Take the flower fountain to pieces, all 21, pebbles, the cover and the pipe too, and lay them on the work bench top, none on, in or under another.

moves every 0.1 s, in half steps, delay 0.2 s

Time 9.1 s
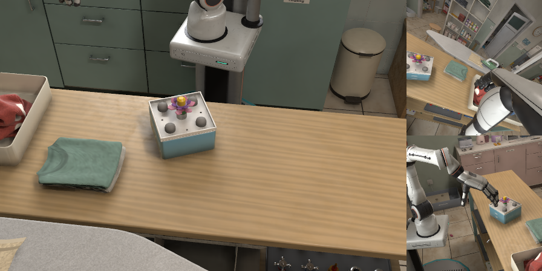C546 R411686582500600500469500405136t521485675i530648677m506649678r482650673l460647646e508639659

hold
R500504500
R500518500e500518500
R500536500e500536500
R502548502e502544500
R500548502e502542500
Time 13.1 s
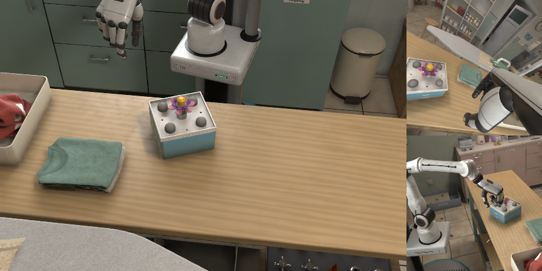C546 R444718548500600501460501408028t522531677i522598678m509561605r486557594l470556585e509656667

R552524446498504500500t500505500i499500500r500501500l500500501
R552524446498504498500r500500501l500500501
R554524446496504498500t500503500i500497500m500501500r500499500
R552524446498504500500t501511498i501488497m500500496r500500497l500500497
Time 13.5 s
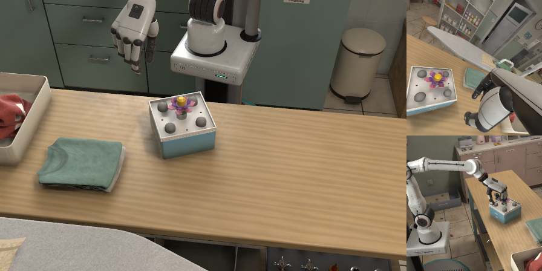C546 R456724536499600501457501410024t521533676i522596678m509561606r486557594l470556585e505655664

R547522453498502500500t500501500i500499500m500501500r500500499l501500500
R541520461498502500500t500499501i499504501m500500501r500500501
R526512474r500500502
R511504489
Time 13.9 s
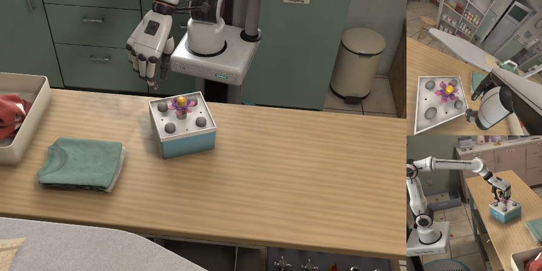C546 R467729525500600501455501411016t522539676i522592677m509562604r486557593l470556584e502655657

hold
R500498502
hold
hold
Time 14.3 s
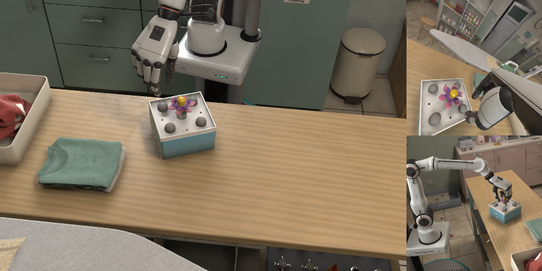C546 R469730522500600500454500411022t521536677i521596679m509562605r486557594l470556585e501655654

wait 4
R498498504
hold
Ri500500499m499500500
R500498502
hold
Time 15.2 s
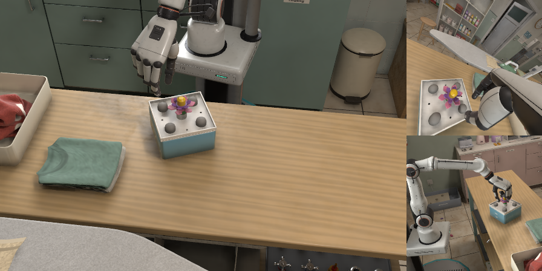C546 R469730522500600500454500411022t521536677i522596678m508562605r486557594l470556585e501655655

R500500502i500501500
R498522498500502500500
R496548494
R498562494500502500500
R500562498i500501500
R500552500498502500500
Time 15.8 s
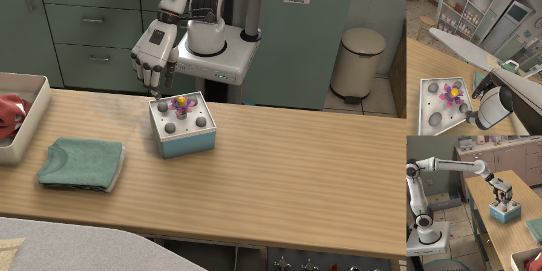C546 R469735521500600500453500411022t521536677i522596678m508562605r486557594l470556585e501655653

R500538502
R500526502
R500518502500500500500
R500512504
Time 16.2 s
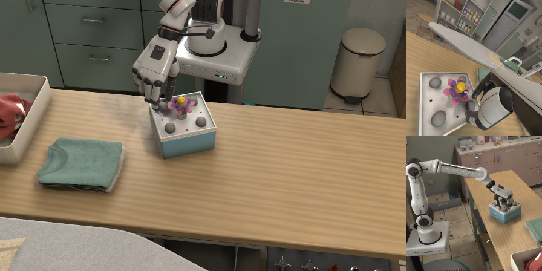C546 R469746521500600500452500412022t521536677i523596678m508562605r486557594l470556585e500655650

Rt500501499m499500500
hold
hold
R498506502t500503500r500500499
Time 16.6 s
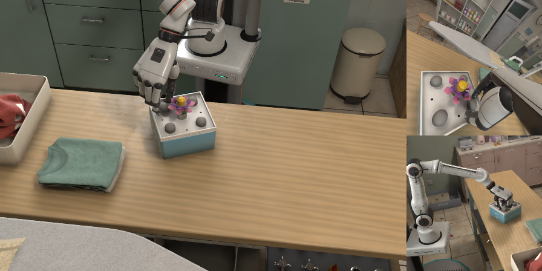C546 R469748521500600500452500412022t521536677i523596678m508562605r486557594l470556585e500655650

R498502502t501511498i501493498m501500497r500500497l500500497
Rt502520496i502484496m501500495r500500496l500500496
Rt502526493i503477493r500500496l501500496
Ri502481495m501500495r500500496l501501496
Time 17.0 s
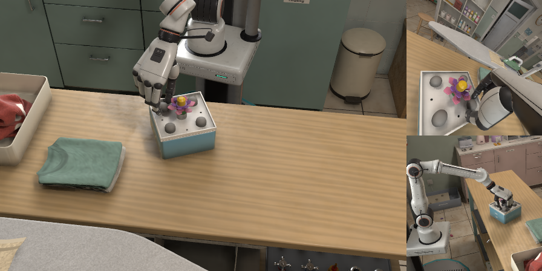C546 R469748521500600500452500412014t522542675i523592676m508562604r486557592l470556583e500655650

R500502502t501521493i501480494m501500496r500500496l501501496
Rt501522493m500500496r500500496
Rt502523493i502479493m500500496r500501496l500501497
Rt503522493m500500496r499501496l500501497
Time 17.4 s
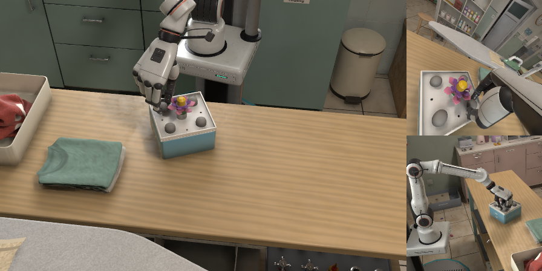C546 R469748521500600500452500412010t522545675i523590676m509562598r486557587l470557578e500655650

Rm500500496r499501496l500501497
Rm500500496r499501497l500501497
hold
Rm500501497r500502498l500501498
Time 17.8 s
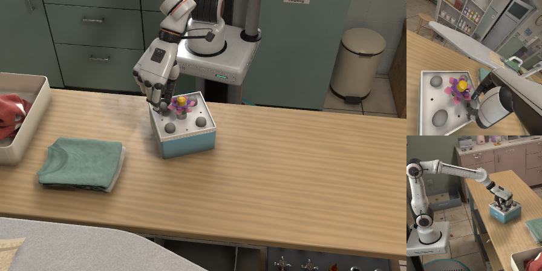C546 R469748521500600500452500412010t521545675i522589676m509562593r486557582l470558574e500655650

R498504504494500504500
R500502506487500507500
R501502508483500509500t502522493m500501500r499502499
R501500508481500511500t502523493i503477493m500501500
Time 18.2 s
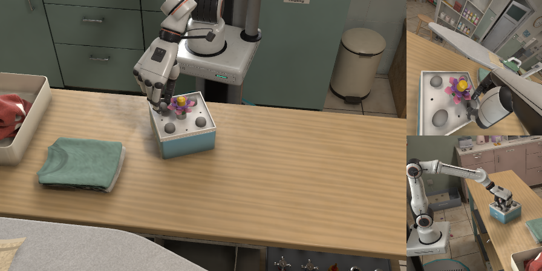C546 R469748521498600497453496412010t521545675i522590676m509563589r486559580l469559572e500655651

R501500508479502513500
R502500506481502511500
R498500502496500504500
R496498498508500495500
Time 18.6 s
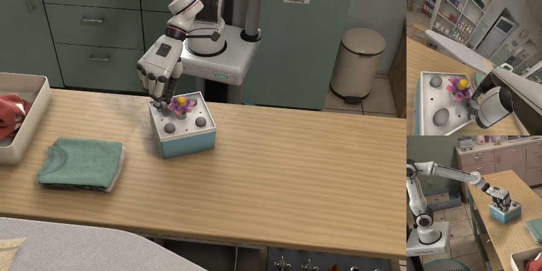C546 R469747521491598484453481414010t521546675i522590677m509564589r485561579l469559572e502655658

R494494496513500493500
R496488498513500493500
R498480500t502519494i504480493
R500478502t502521494i504478493
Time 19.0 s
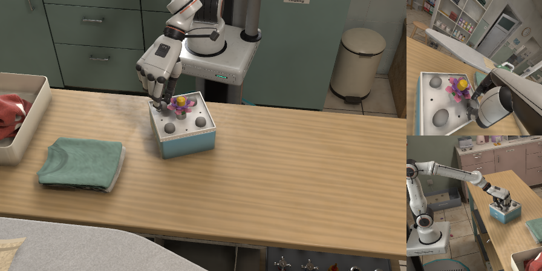C546 R469746521494599489452487413010t521546675i522590677m509564589r485561579l469559572e502655657

R500484502t502514496i503484495m500500499r500501499
Rt501508498i501492498
hold
hold
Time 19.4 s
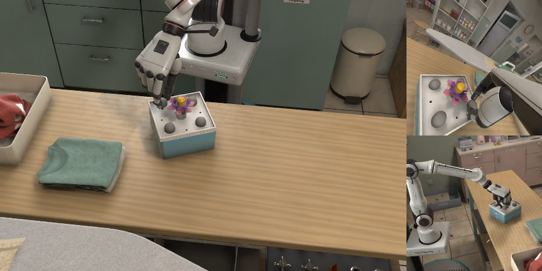C546 R469743521495599491452489413010t521545676i523589677m509564588r485561579l469559572e502655657

R500472502t501507498i501493498m500500501
R500444500t500505499i500495499
R500424498500498500500t501505499
R503426492t501504499i500496499
R508444478502496498500t500503499i500497499
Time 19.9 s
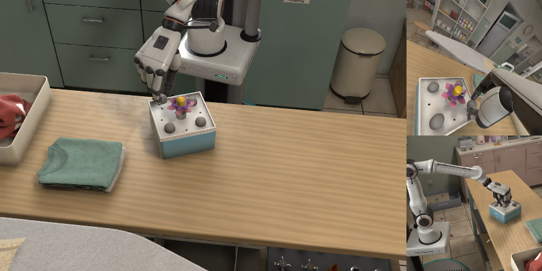C546 R469737521495599490452489413011t521544676i523590677m509564589r486561579l469559572e502655658

R515464465504492498500t500504499i500496499r500500501
R520494449504488498500t501505499i501495499
R527512436504484500500t501504499i501496499
R532528422504482498500t501503499i501497499m500500501l501500501
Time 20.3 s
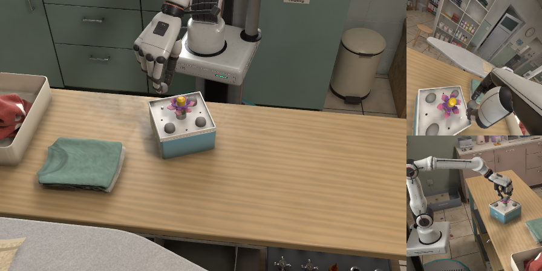C546 R471725517496600492455491411012t521544676i522591677m509564589r486561579l469559572e501655655

R536534412502480498500t500504499i500496499
R534542418502482498500t500505499i500495499
R529546430502484498500t500506499i500494499r500500499
R524546440500486496500t500507499i501492498
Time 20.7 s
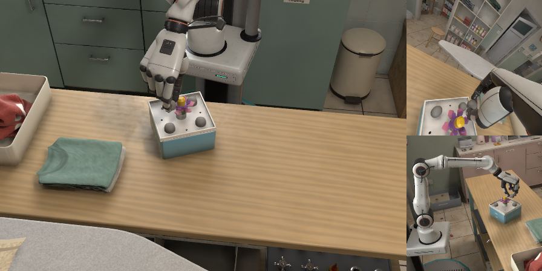C546 R478730500497600496467495406012t521544676i522591677m509564589r486561580l469559573e499657638

R522548445498486498500t501508498i502491497
R522564449498488498500m500500499
R521578455500490498500t501510498i501491498
R519588453500490498500
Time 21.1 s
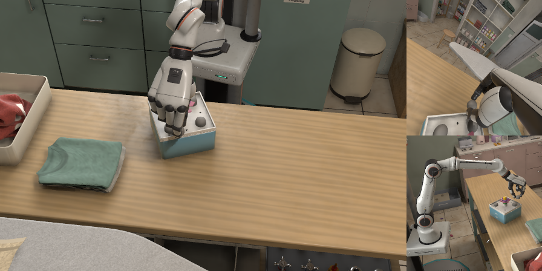C546 R484740486498600499479498402011t521544676i522590677m509564590r486561580l469559573e498662622

R519586455498490498500l500500499
R515572463498492498500i501490498
R510556475498494500500
R505540486
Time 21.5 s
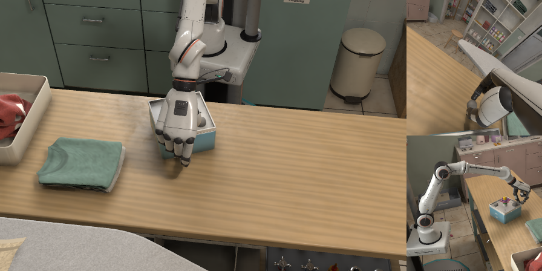C546 R489758475499600501486501401011t521545676i522590677m509564589r486561580l469559572e497668609

R500528498t501507498i501492498
R498514502498500498500t500502499i500498499
Rt500499500i500501500
R500502504i500502500
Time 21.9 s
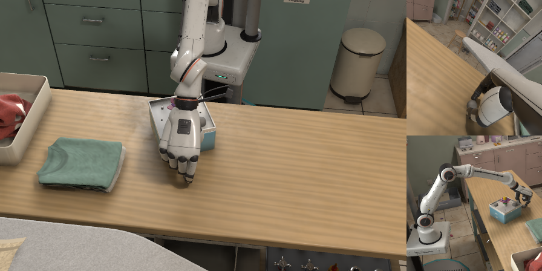C546 R490768471499600501489501401011t521545676i522590678m509564588r486561579l469559572e497672603

Rt500499500i500503500
Rt500498500i500503500
Rt500493500i500506500m500499503r500499502l500499502
Rt501491500i500508500m500499508l501496504
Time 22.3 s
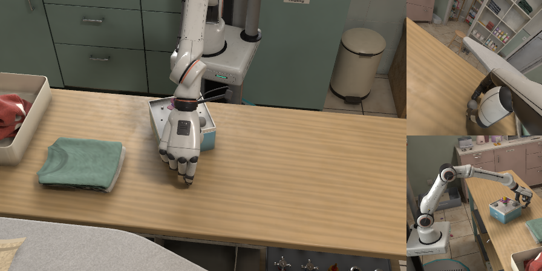C546 R490769472500600500489500401014t520543676i522592678m509564589r486561579l469559572e497672603

Rt501491500i499508501m499498512r500497508l500499506
Rt501495500i499506501m499498510r500498506l502497506
Rt501500500i499505501m500500503l501499508
Rt500502500m500500503r500500503
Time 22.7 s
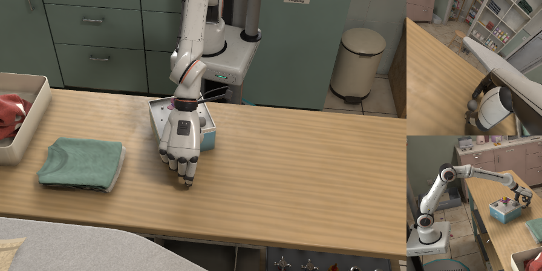C546 R490769472500600500489500401025t521534676i522599677m509562596r486559583l469556576e497672603

Ri500502500m500500503r500500503
Rm500500503r500500503l501500502
Ri499500500m500501503r500500503
R498494502i499500500r500500503
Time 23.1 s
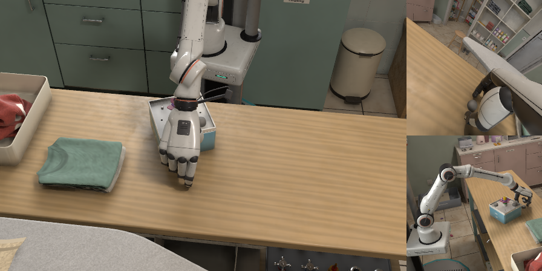C546 R490769472500600500489500401026t521534676i521602678m509561602r486558589l469555583e497672603

R498472502i500499500
R498446504i500497500r500499502
R497422516500496500500i500496500
R496412530500492500500t500501500i500497500
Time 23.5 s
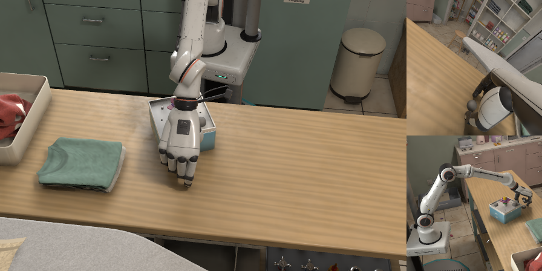C546 R490767472500600500489500401026t521535676i521603678m509561605r486558593l470555585e497672604

R493404540500488500500
R491406547500486500500t501505499i501494499m500500498r500500498l500501498
R490420555502486500500t500501500i500498500m500500501r499500500l500501500
R489434563502484498500t500504499i500494499m500500499r500500499l500501499
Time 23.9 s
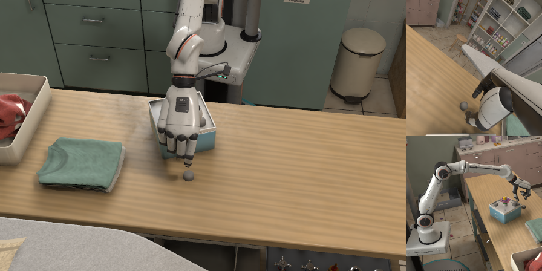C546 R489749477500600500495500400024t521535676i521600678m509562605r486557594l470555585e497667612

R487442571502480498500t499498501i499501501m500500502r500500501l500500501
R486444579502478500500i500501500
R486452583502478500500i500502500
R486464585502478498500t500499500
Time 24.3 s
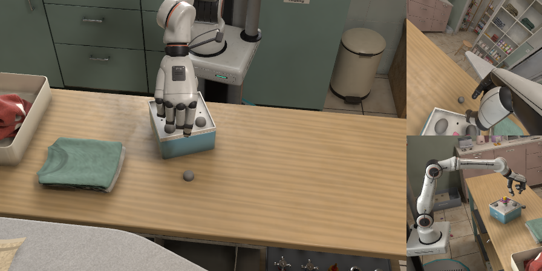C546 R487734490500600499507499400019t522538676i522595678m509561604r486557593l469556584e496661625

R486476583504478498500
R487486573504480498500
R491492545
R497496518
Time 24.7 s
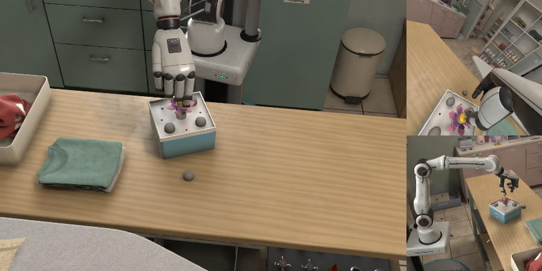C546 R484726507499600498523499403023t521536677i522597678m509561606r486557593l469556584e497657639

R500500502504498500500
R500500500502498500500
hold
hold
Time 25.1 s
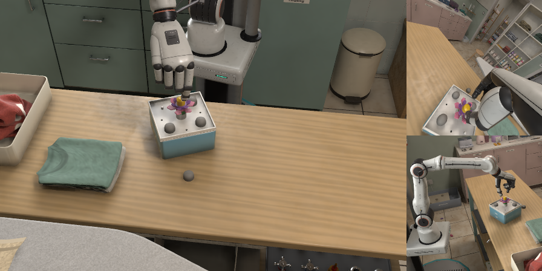C546 R483725513500600499528500404023t521536677i522597678m509561606r486557593l469556584e498656643

hold
R498520504500498500500
R498540506500496500500t500503500i499498500
R498544506t500505500i499496500
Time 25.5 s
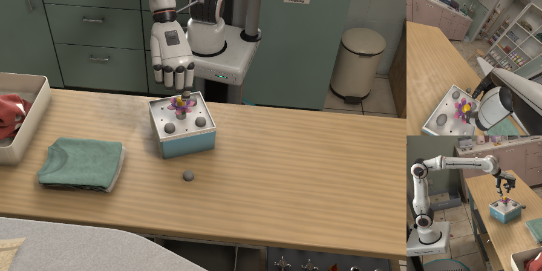C546 R483726513500600500529500404023t521536677i522597678m509561606r486557593l469556584e497656642

R500528504500498500500t500505500
R500514502t500504500i500495500
Rt500504500i500495500
R500500502t500504500i500495500
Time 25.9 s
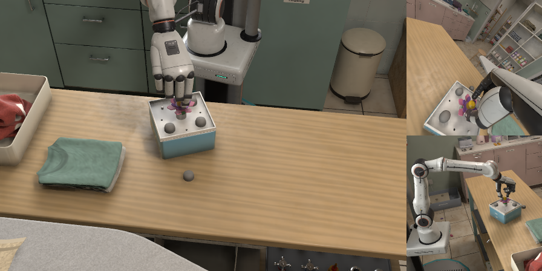C546 R483734513500600500531500405016t521540677i521594678m509561606r486557593l469556584e497656642

Rt500504500i501495500
Rt500504500i501495500
Rt500504500i501495500
R500500502t500505498i500495498m500500499
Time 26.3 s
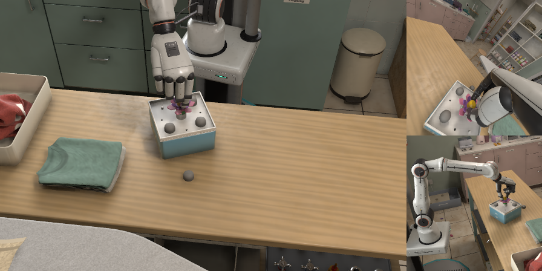C546 R483734513500600500531500405009t521545677i522589678m509561606r486557593l469556584e497656641

Rt501514495i502486495m500500496r500501497l501500497
Rt502523492i503477492m500499495r500500496l501501496
R500500502t502525491i504476491m500500495r500500496
Rm500500495r500500496l501501496
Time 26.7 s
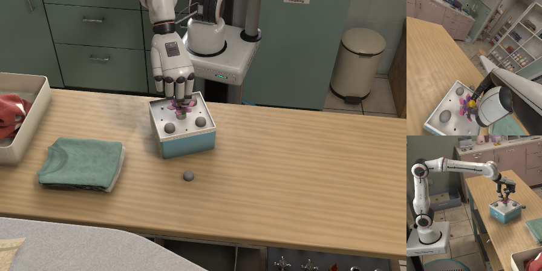C546 R483735513500600500531500405007t521546676i522587678m509562603r486557592l470556583e497656641

Rt503525492m500500495r500500496
Rm500500496r500501496l501501497
Rm500500496r500501496l500501497
R498488502m500500496r500501496l500501497
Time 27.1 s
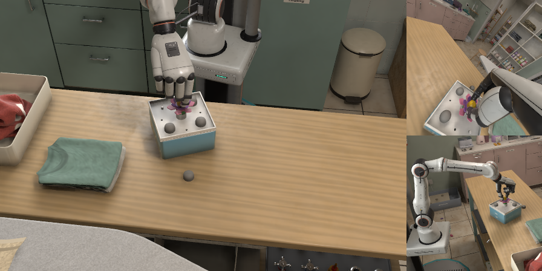C546 R483735513500600500531500405006t521546676i522586677m509562597r486557587l470557578e497656641

R498422502m500500496r499501496l500501497
R500362502m500501496r499501497l500501497
R500388504
R500462502m500502498r500502498
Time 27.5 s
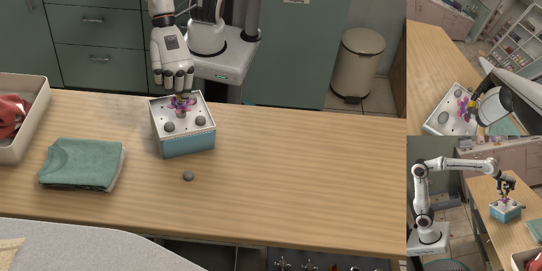C546 R483724513500600500531500405006t521546676i522586677m510562592r486558582l470559574e497656642

R500498500
hold
R496500502t502522493i503479493m499500499r499502499
R480516499t502518494i503483494
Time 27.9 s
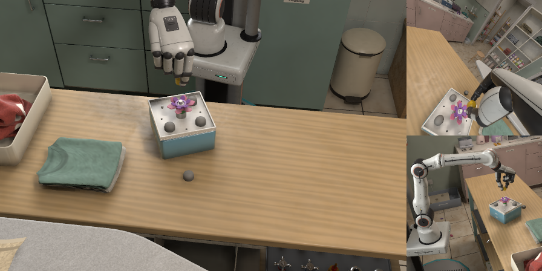C546 R483715513500600500531500405007t521547676i522586677m510564590r486560580l469559573e497656642

R462534495t502516496i502486496
R445554490t502514496i502487496
R429566489t502512497i502488497
R423574488t502511497i502489497
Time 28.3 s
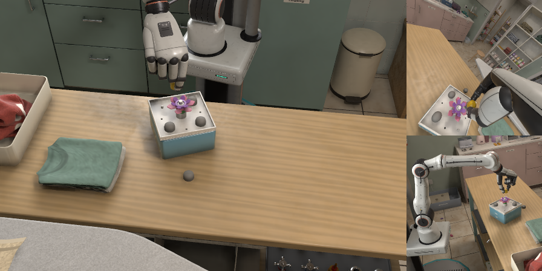C546 R478720512500600500531500405008t521546676i522586678m509564589r485561579l469559573e496656640

R425570489t501510497i501490497
R441562490
R452556493i501490497
R472558498
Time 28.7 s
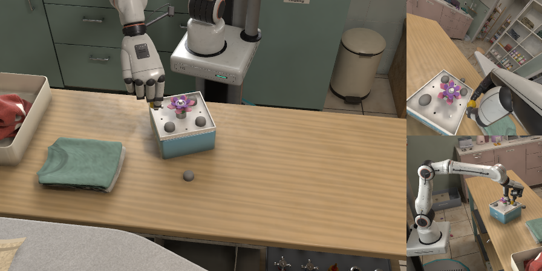C546 R462735509500600501531500405008t522546676i522587678m509564589r485561579l469559573e491659633

R486568501t501509498
R492582501
R492590499
R492578501i501492498
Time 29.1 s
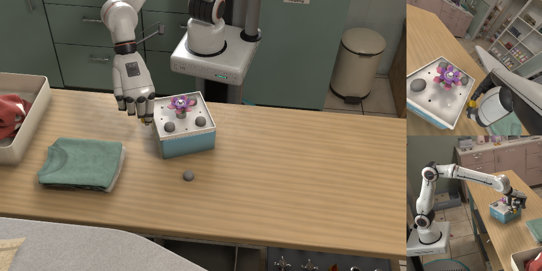C546 R456750508500600501531500405008t522546676i522587678m509564589r485561579l469559573e487661627

R494558502
R498540502
R500528502t501507498i501493498
R500514502t500502499i500498499
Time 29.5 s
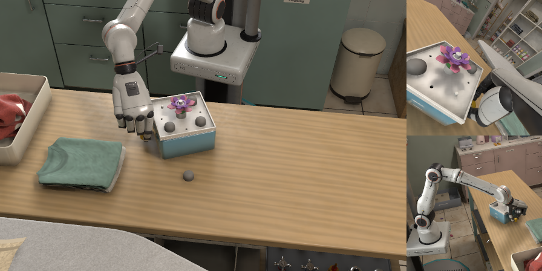C546 R454766507500600501531500405008t522546676i522587678m509564589r485561579l469559573e484663623

Rt500499500i500501500
Rt500499500
Rt500498500i500502500
Rt500497500i499502500
Rt500494500i499506500m500499502r500499502l500499502
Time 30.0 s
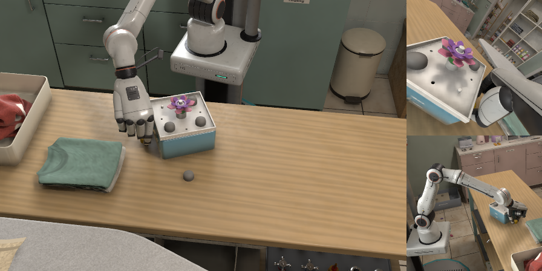C546 R454769507500600500531500405011t522544676i522588678m509564589r485561579l469559573e483664622

Rt500494500i499507500m500500503r500500505l500499504
Ri500505500m500498510r500499506l500498504
Rm500499506r501495507l501498508
Rm500499510r500496506
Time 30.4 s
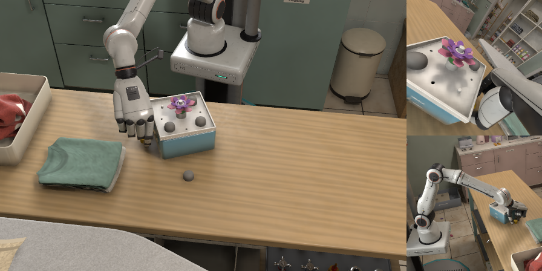C546 R454769507500600500531500405020t521538676i521595678m509563591r485561583l469558575e483664622

Rm500500507r500499506l500501504
Rm500500507r500501505l501500502
Rr500500503
Rm500501502r500500502l501499501
